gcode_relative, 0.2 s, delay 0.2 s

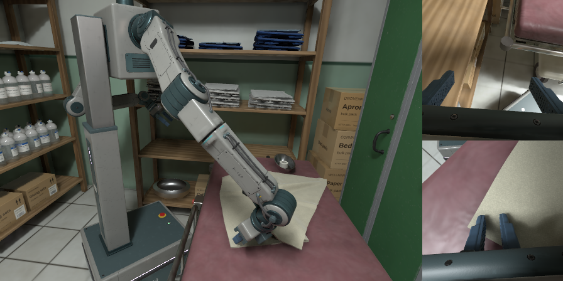R 91 -719 693, -1 55 -83, 100 3 0, 20. L 312 145 840, 57 -45 -68, -62 -78 0, 110. Camera -334 -1102 1199, 58 74 -33, 79 -61 2

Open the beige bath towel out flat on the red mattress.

T1 G91 G1 X-14.8 Y5.1 Z0.1
